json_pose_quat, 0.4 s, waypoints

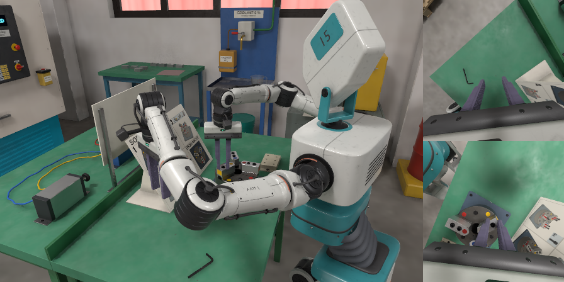R 400 135 136, 0 0 -100, 75 67 0, 22. L 380 441 198, 0 0 -100, 99 -16 0, 50. Base. Camera -234 885 697, 61 -67 -42, -74 -67 -2
{"right": {"position": [0.400, 0.135, 0.136], "rotation": [0.001, -0.408, -0.913, 0.001], "gripper": 0.022}, "left": {"position": [0.380, 0.441, 0.198], "rotation": [0.000, 0.761, 0.648, 0.000], "gripper": 0.050}, "base": [0.000, 0.000, 0.000]}

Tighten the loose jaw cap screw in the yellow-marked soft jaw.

{"right": {"position": [0.399, 0.134, 0.136], "rotation": [0.001, -0.344, -0.939, 0.001], "gripper": 0.000}, "left": {"position": [0.380, 0.440, 0.198]}}
